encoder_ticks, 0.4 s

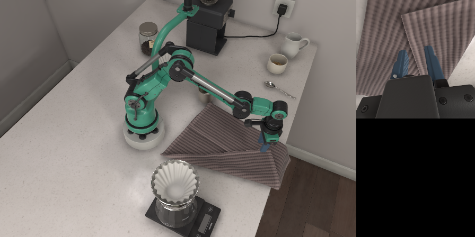R joints -13 42 121 0 91 -15, 391 95 73, -1 1 -100, 48 -88 -1, 24. Camera 366 -446 841, -27 53 -80, 89 46 0
1896,2520,3421,2053,3079,1876,24

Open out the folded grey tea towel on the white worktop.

1888,2569,3408,2049,3073,1861,24
